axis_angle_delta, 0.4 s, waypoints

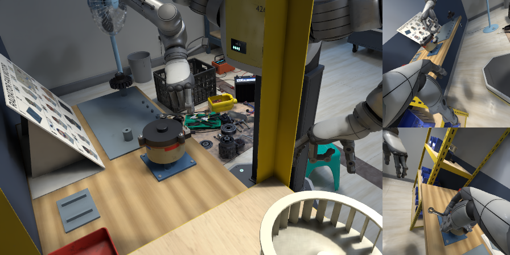R 429 31 107, 3 23 -97, 72 67 18, 0, tips 18 43 123, 20 60 124, 7 49 68, -11 47 61. L 330 369 52, 0 -1 -100, -47 88 0, 104, tips 9 10 133, 26 -112 134, 7 -112 135, -11 -43 71. Base. Camera 901 583 553, -53 -63 -56, -72 69 -8

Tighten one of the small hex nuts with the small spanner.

right position: 0.1 0.2 0.0; rotation: -0.25 -0.28 -0.93 1.2; thumb: 0.1 0.9 -0.4; index: 0.1 -0.9 -0.5; middle: 0.0 0.0 0.0; ring: 0.0 -0.1 0.1
left position: 0.0 0.0 0.0; gripper: 10.3; thumb: 0.0 0.0 0.1; index: 0.0 0.0 0.0; middle: 0.0 -0.1 0.0; ring: 0.0 0.0 0.0
base: 0.0 0.0 0.0
